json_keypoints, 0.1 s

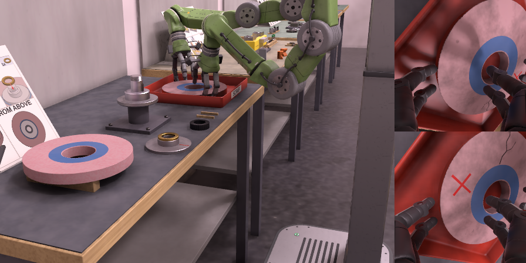R 617 -91 47, -27 29 -92, -63 67 40, 79, tips 18 -47 147, 18 48 147, -18 48 147, -18 -48 147. L 484 45 46, 28 -29 -92, 62 -67 40, 77, tips 18 48 147, 18 -45 147, -18 -48 147, -18 48 147. Base. Camera -101 1569 439, 35 -88 -33, -93 -37 -2
{"right": {"points": [649.5, -126.4, 157.3, 648.0, -124.7, 27.4, 586.0, -58.2, 66.9], "thumb": [18.2, -47.4, 146.7], "index": [18.4, 47.7, 146.6], "middle": [-18.4, 47.7, 146.6], "ring": [-18.4, -47.7, 146.8]}, "left": {"points": [450.2, 80.3, 155.6, 513.6, 13.0, 65.1, 453.5, 77.9, 26.3], "thumb": [18.4, 48.1, 147.0], "index": [18.4, -44.5, 146.9], "middle": [-18.4, -48.3, 146.5], "ring": [-18.4, 47.9, 146.7]}, "base": [0.0, 0.0, 0.000]}

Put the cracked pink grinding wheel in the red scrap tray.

{"right": {"points": [649.5, -126.8, 165.5, 648.2, -125.1, 35.6, 585.9, -58.3, 75.4], "thumb": [18.2, -46.8, 146.7], "index": [18.4, 48.1, 146.6], "middle": [-18.4, 48.1, 146.6], "ring": [-18.4, -47.6, 146.8]}, "left": {"points": [449.8, 80.3, 161.9, 514.0, 12.0, 72.0, 452.3, 78.7, 32.0], "thumb": [18.4, 47.9, 147.0], "index": [18.4, -46.8, 146.9], "middle": [-18.4, -48.2, 146.8], "ring": [-18.4, 47.4, 146.8]}, "base": [0.0, 0.1, 0.000]}
